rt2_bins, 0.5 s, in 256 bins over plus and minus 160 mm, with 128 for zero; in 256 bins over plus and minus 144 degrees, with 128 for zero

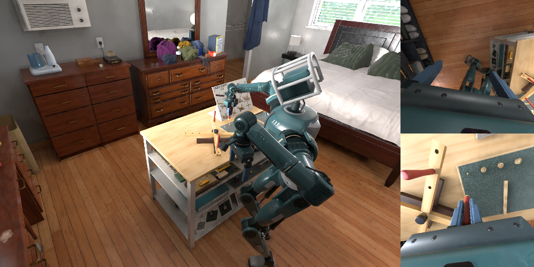R 327 -487 159, 0 0 -100, -71 -71 1, 13. L 309 382 387, 0 0 -100, 39 -92 0, 110. Base. Camera 396 1053 978, 8 -83 -55, -99 -12 3

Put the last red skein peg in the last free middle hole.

0 204 186 132 128 128 128 254 128 128 128 128 128 128 0 128 128 128
